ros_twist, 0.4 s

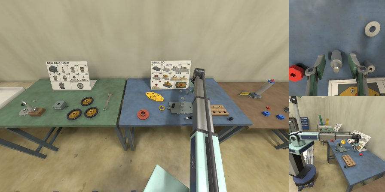R 885 238 45, 0 0 -100, -57 82 0, 48. Base. Camera 22 216 716, 58 40 -71, 56 -83 0

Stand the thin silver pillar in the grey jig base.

twist: {linear: {x: 0.001, y: -0.003, z: 0.000}, angular: {x: 0.00, y: 0.00, z: 0.00}}
gripper: {position: 0.034}
cmd_vel: {linear: {x: 0.000, y: 0.000}, angular: {z: 0.000}}
